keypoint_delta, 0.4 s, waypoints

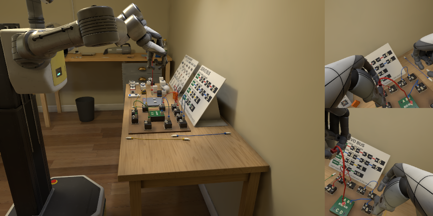R -26 209 1102, -3 98 22, 99 0 13, 4, tips 17 36 122, 19 66 123, 7 47 80, -11 43 71. L -41 153 1238, 2 99 -11, -99 0 -12, 0, tips 18 -38 122, 19 -62 123, 7 -49 68, -11 -46 60. Base. Camera 1285, 0 35 94, 100 -1 0

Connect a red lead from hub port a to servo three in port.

R496559497486491532506490535t499493500i499508500m500500500r500500500 L504464475493502520502502521t502474487i505524485m500500500r500501500 B500500500
